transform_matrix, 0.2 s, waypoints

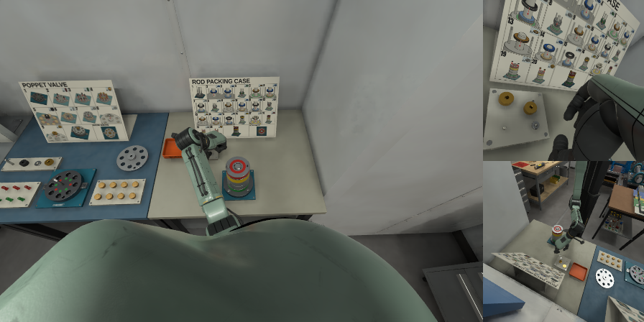R 472 455 78, 0 0 -100, 100 -3 0, 16, tips 22 32 129, 23 80 131, 8 52 89, -13 49 79. Base. Head 34 58. Camera 87 39 878, 44 30 -85, 56 -83 0
matrix: 0.027 1.000 -0.004 0.472 1.000 -0.027 -0.003 0.455 -0.003 -0.004 -1.000 0.078; gripper: 0.016; thumb: 0.022 0.032 0.129; index: 0.023 0.080 0.131; middle: 0.008 0.052 0.089; ring: -0.013 0.049 0.079
base: 0.000 0.000 0.000
head: 0.598 1.010

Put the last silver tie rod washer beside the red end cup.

matrix: 0.166 0.986 0.003 0.482 0.986 -0.166 0.002 0.473 0.002 0.002 -1.000 0.051; gripper: 0.015; thumb: 0.023 0.031 0.129; index: 0.023 0.081 0.130
head: 0.596 1.010
